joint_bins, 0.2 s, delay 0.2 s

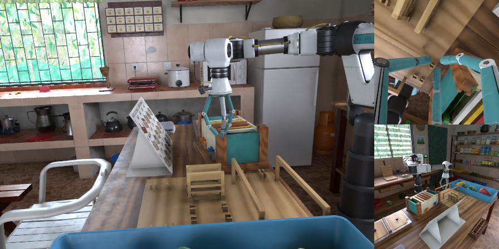R joints 86 43 -86 89 -93 92 -28, 549 -174 197, -2 -1 -100, -28 -96 1, 18, tips 0 -17 197, 12 7 196, -12 7 196. Torso joints 419. Base. Camera 1018 672 496, -36 -90 -26, -92 38 -4

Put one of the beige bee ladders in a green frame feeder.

123 117 127 108 124 121 121 50 128 123 130 134 131 130 122 132 130 128 128 128 128
